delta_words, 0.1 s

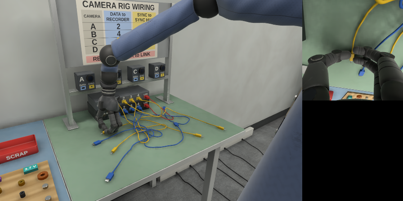R -199 491 809, -7 99 -15, 79 -3 -61, 4, tips 0 -15 159, 15 9 159, -15 12 160. Base. Camera 1296, 1 38 93, 100 -2 0

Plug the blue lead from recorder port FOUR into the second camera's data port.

R up 1 close 4t500516490i500490494m500487493 B500500500
